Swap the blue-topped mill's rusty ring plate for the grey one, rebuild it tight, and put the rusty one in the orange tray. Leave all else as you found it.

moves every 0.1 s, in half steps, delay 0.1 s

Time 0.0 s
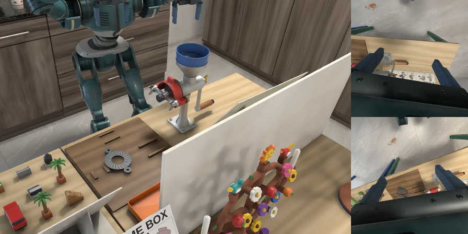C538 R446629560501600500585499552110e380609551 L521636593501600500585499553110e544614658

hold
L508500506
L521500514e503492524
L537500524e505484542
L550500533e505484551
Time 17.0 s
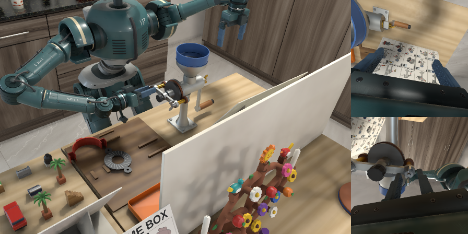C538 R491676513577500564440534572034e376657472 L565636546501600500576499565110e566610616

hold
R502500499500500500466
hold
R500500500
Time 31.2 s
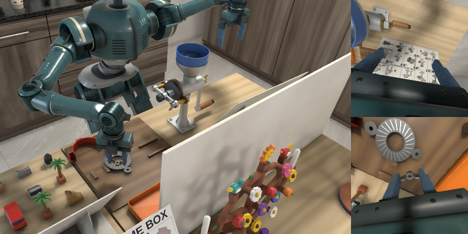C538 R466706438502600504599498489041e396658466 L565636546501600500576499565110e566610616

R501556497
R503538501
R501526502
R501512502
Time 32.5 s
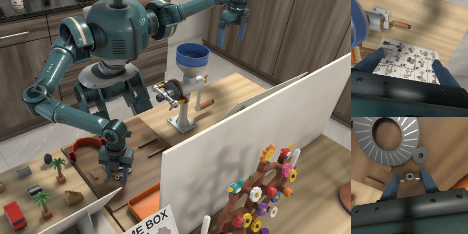C538 R466721437500600500600500490048e397664467 L565636546501600500576499565110e566610616

R502436499502504499500
R503408503506510500500
R506412513515526500500
R514442525525550500500
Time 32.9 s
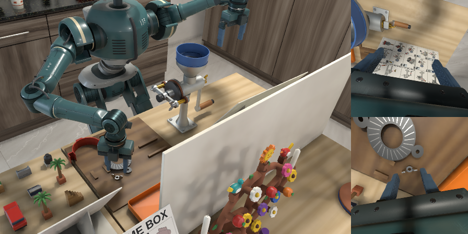C538 R466708437500600502599500487048e397659466 L565636546501600500576499565110e566610616

R520470531534564502500
R523482533536568501500
R523486535536568501500
R523486533536568501500
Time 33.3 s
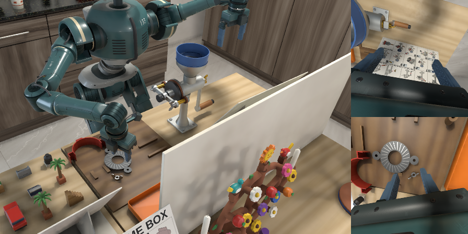C538 R470699444506597524584508446048e401658465 L565636546501600500576499565110e566610616

R525486532536570501500
R525486532537568503500
R524484530539566505500
R527482532540566508500
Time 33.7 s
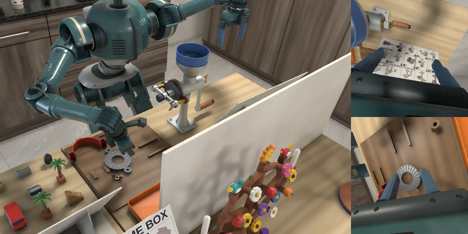C538 R476695451522587543547529417048e400661466 L565636546501600500576499565110e566610616

R527482533544564513500
R527482533547560517500
R527482532550556518500
R527482533552554519500
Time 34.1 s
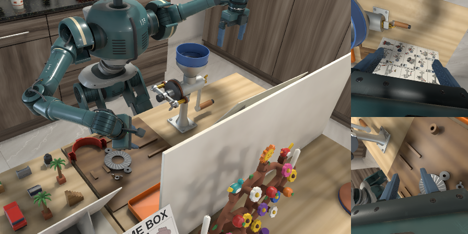C538 R482691458539573556502560420048e397664467 L565636546501600500576499565110e566610616

R527482533555548523500
R527480533558544524500
R529480533561542527500e497508503
R527480533563536527500e497508503
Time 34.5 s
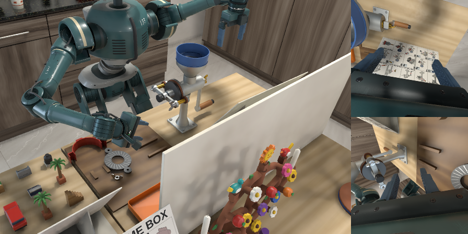C538 R488687465551555566466584457048e396667468 L565636546501600500576499565110e566610616

R527478533565532526500
R527478533567530527500
R529480531567530525500
R528480529567530525500
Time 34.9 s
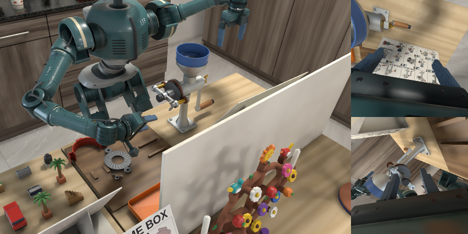C538 R494682472560531574444582512048e395669469 L565636546501600500576499565110e566610616

R528478529567528525500
R530478528567528525500
R538484534555524523500
R549490541536516514500
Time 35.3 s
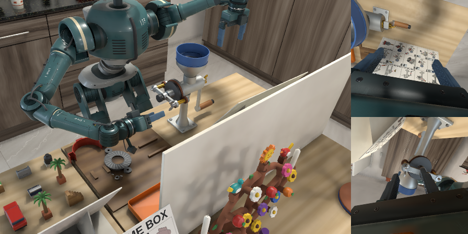C538 R500678479572507569438551560048e391673472 L565636546501600500576499565110e566610616

R550494541519508507500
R542498533
R526498523
R512500511
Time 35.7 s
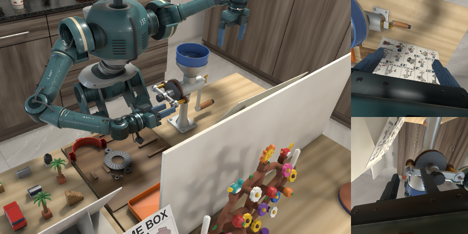C538 R511676487577500563440534573048e395676472 L565636546501600500576499565110e566610616

hold
hold
hold
R498500501500500500460
R500500500500500500460
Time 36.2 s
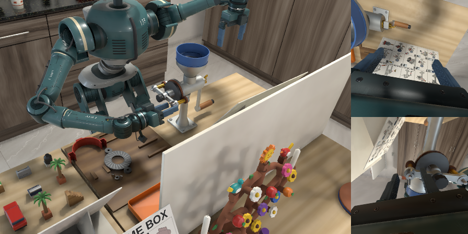C538 R512676488577500564440534573048e396677472 L565636546501600500576499565110e566610616

R500500500500500500460
R500500500500500500465
hold
hold
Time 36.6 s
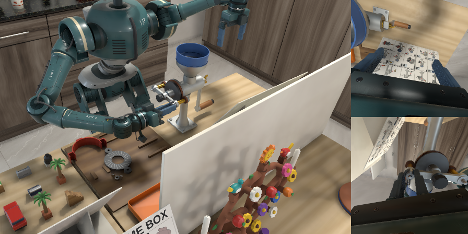C538 R512676488577500564440534573018e396677472 L565636546501600500576499565110e566610616

hold
hold
R499498498486500488500
R500496500460500466500
R498494501437500446500
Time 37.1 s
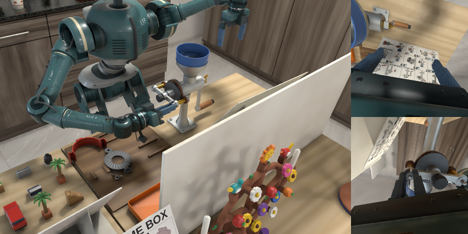C538 R512676488577500564441539571017e396677472 L565636546501600500576499565110e566610616

R498494501423500436500
R498494501418498431500
R498496501415498428500
R496496501435498445500
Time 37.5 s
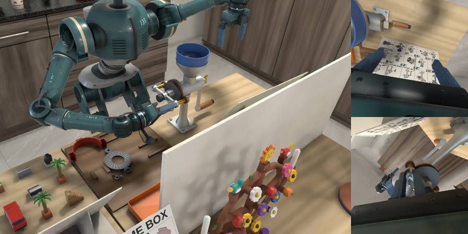C538 R512676488578501563472590534017e397682475 L565636546501600500576499565110e566610616

R496498501469498474500
hold
hold
R500500500500500500500
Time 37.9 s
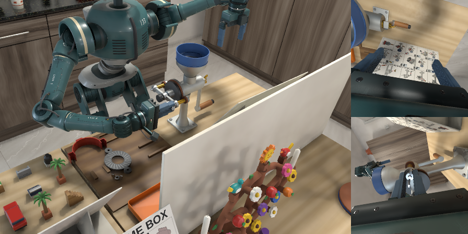C538 R512676488578500563496600505017e398685477 L565636546501600500576499565110e566610616

hold
hold
hold
R498500501500500500534
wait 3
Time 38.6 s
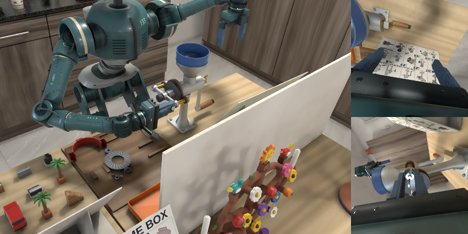C538 R512676488578500563496600505026e398685477 L565636546501600500576499565110e566610616

hold
hold
hold
R494492495
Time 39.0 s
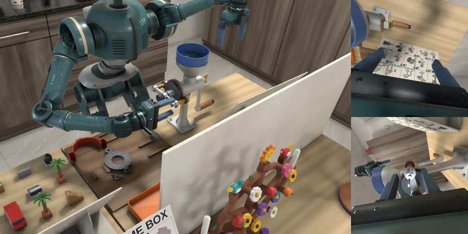C538 R512676488578500563496600505051e398685477 L565636546501600500576499565110e566610616

R488482489503498501500
R500482479506498505500
R516488472509500508500
R523484474511500509500
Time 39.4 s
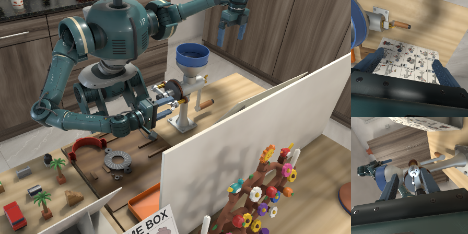C538 R511673486577500564494600507051e398684476 L565636546501600500576499565110e566610616

R517476480512500511500
R508468491512500511500
R499466503511500509500
R488472514513500508500
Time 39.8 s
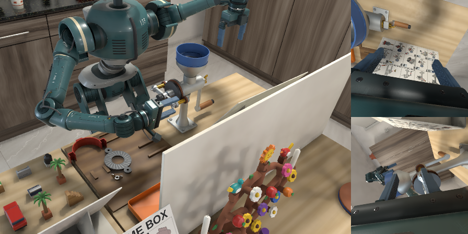C538 R515668482577501564487598515051e402680473 L565636546501600500576499565110e566610616

R480480523513500508500
R477492528512500511500
R476502531512500511500
R481516525514500510500
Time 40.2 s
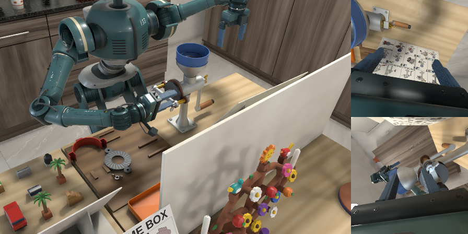C538 R511664485577500564480595524051e398678473 L565636546501600500576499565110e566610616

R490528514514500510500
R499536503512498511500
R508542491512498511500
R517538480512498511500
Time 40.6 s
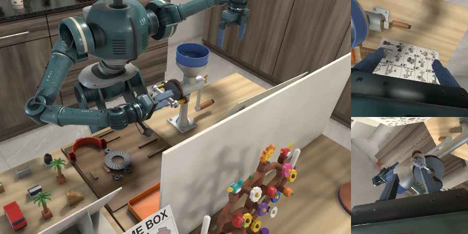C538 R509668489577500563473590533050e394679474 L565636546501600500576499565110e566610616

R524530469512500511500
R529516464512500511500
R527502466512500511500
R522486476512502511500
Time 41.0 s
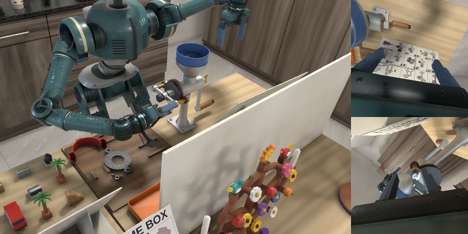C538 R513674483577500564465584542051e400681474 L565636546501600500576499565110e566610616

R516474483512502511500
R505468494511502509500
R495464506511502509500
R486470517511500509500
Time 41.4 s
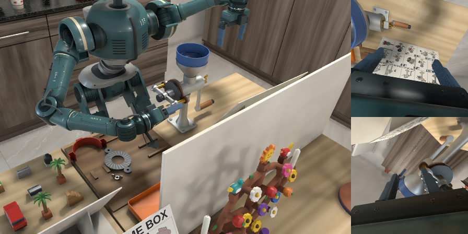C538 R516670479577500564459577549051e404677472 L565636546501600500576499565110e566610616

R480478523511500509500
R477490528514498510500
R479508527514498510500
R485524519514500510500
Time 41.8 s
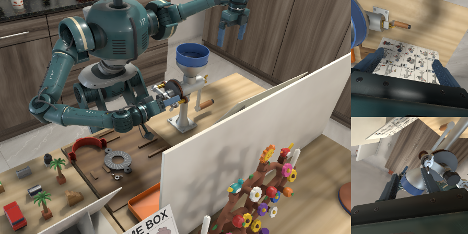C538 R513665484577500563454569556051e399675471 L565636546501600500576499565110e566610616

R490534514512498511500
R499542503512498511500
R509546489512500511500
R517540480512500511500
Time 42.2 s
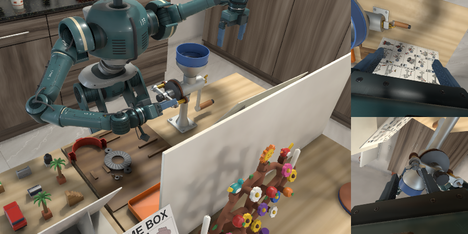C538 R511671486577500564449559562050e396677472 L565636546501600500576499565110e566610616

R523530472512500511500
R525514471512500511500
R523498472511500509500
R518482478511500509500
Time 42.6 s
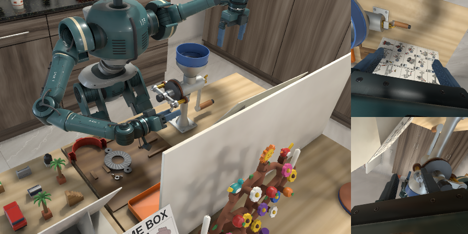C538 R515678481577500564444549567051e402678472 L565636546501600500576499565110e566610616

R512472486512502511500
R501464497512502511500
R494462508511500509500
R486470517511500509500
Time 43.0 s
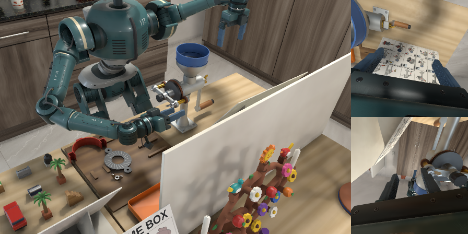C538 R517672478577500564441538571051e404675470 L565636546501600500576499565110e566610616

R480480523512500511500
R479498526514500510500
R481512525513500508500
R484528522513498508500
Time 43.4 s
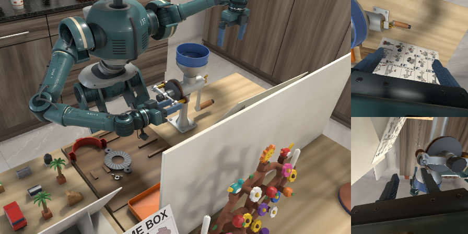C538 R514668482578500563439527575050e399672470 L565636546501600500576499565110e566610616

R488540516512498511500
R497548503512498511500
R505550494512498511500
R514542483512500511500
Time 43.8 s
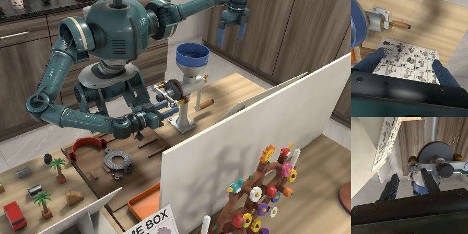C538 R512675485577499564437515576051e397675471 L565636546501600500576499565110e566610616

R520526477512500511500
R521508474512500511500
R521494474510500512500
R518480478510502512500
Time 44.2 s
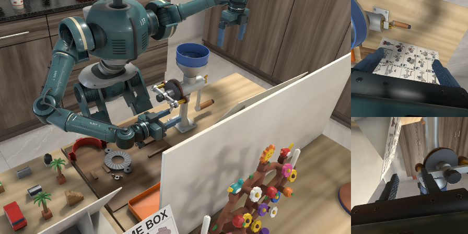C538 R515681481577499564436503577051e402676471 L565636546501600500576499565110e566610616

R512468486512502511500
R503462497512502511500
R494462506511500509500
R486472517513500508500
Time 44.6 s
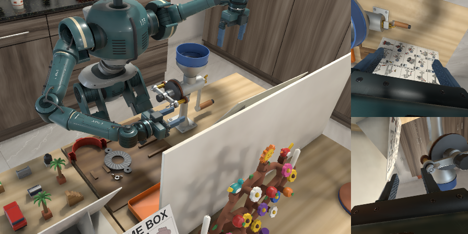C538 R518675478577501564437491577051e404673470 L565636546501600500576499565110e566610616

R481486525514500510500
R477502526514500510500
R475514529511498509500
R479512527508498506500
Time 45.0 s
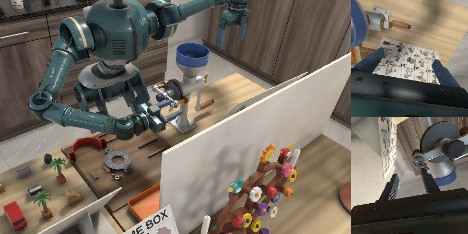C538 R514672482578500563438479576050e399670469 L565636546501600500576499565110e566610616

R484500524
R491504518
R495518512
R498518507
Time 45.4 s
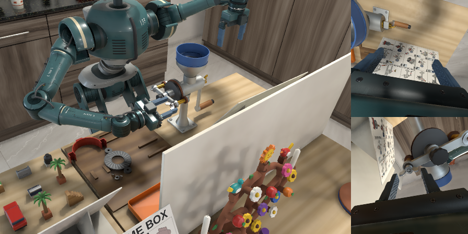C538 R511673487577500564439474575051e395671470 L565636546501600500576499565110e566610616

hold
hold
R500500500500500500494
hold
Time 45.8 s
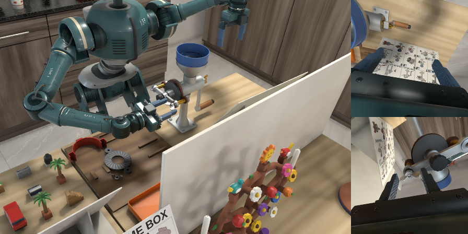C538 R510676488577500564438474574051e395672470 L565636546501600500576499565110e566610616

hold
R500502500500500500494
hold
R501500502500500500494
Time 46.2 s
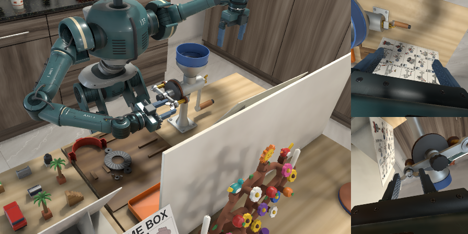C538 R511676488577500564438475575041e395672470 L565636546501600500576499565110e566610616

hold
hold
R501500502497500499500
R500500500472500477500
R502502499440500450500
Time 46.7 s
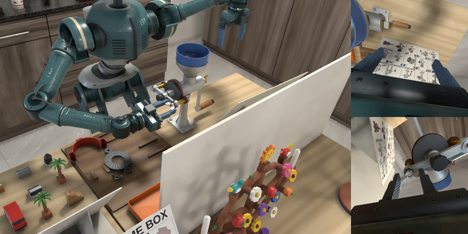C538 R511676488577500564438479575041e395672470 L565636546501600500576499565110e566610616

R501500497423500436500
R501500497418500433500
R501500497418500431500
R501500497420500433500
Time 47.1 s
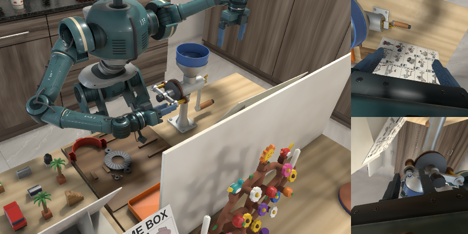C538 R511676488577500564445550567041e395677473 L565636546501600500576499565110e566610616

R501500497418500433500
R501500496418500431500
R501500496418500431500
R501500496420500433500
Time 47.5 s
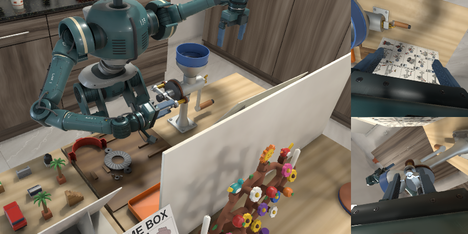C538 R511676488577500564485597518041e397684476 L565636546501600500576499565110e566610616

R499500496418502433500
R499500496418502433500
R501500497418500433500
R501500497418500431500
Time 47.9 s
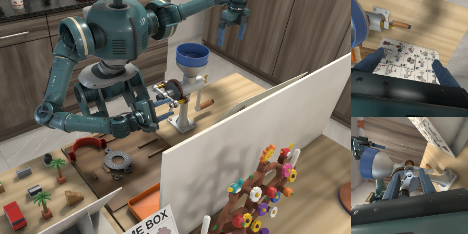C538 R510675487577500564534585459041e398689479 L565636546501600500576499565110e566610616

R499502498420500431500
R499502498418500433500
R501502497419500435500
R499502498422500437500
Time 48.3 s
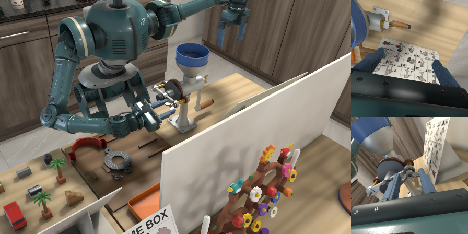C538 R510675488577500564562520425041e401695483 L565636546501600500576499565110e566610616

R499502496446500454500
R498502494
R498502494
hold
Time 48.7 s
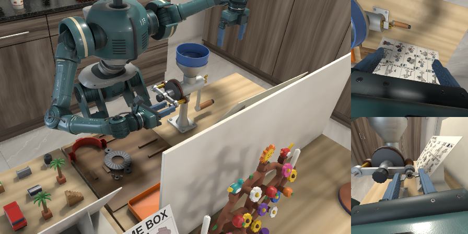C538 R510675488577500564563479425041e403698486 L565636546501600500576499565110e566610616

hold
R484502484
R474504470497502505500
R477516461488502521500
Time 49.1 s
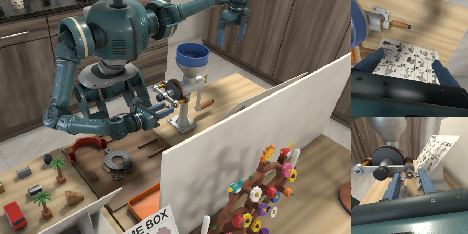C538 R508676485577500564562479425041e402698486 L565636546501600500576499565110e566610616

R491530457475504539500
R509542455463506556500
R522550457457508564500
R526552456454510569500
